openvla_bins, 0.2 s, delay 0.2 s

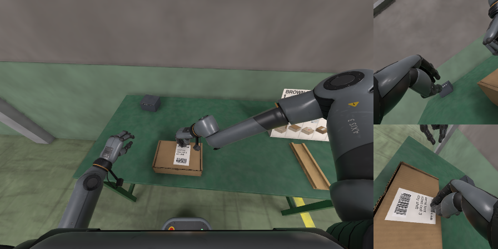R -18 107 657, 1 66 75, -89 -33 30, 0, tips 16 43 123, 24 51 124, 6 48 123, -14 43 56. L -267 75 590, 19 -17 97, -16 97 20, 13, tips 17 -32 123, 25 -61 124, 6 -62 124, -13 -40 67. Base. Head 0 49. Camera 667, 0 -66 -75

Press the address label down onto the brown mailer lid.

127 138 119 128 115 114 0 128 128 128 128 128 128 128 128 128 128 128 128 128 128 128 128 128 128 33 128 128 128 128 128 128 128 128 128 128 128 128 128 128 128 128 128
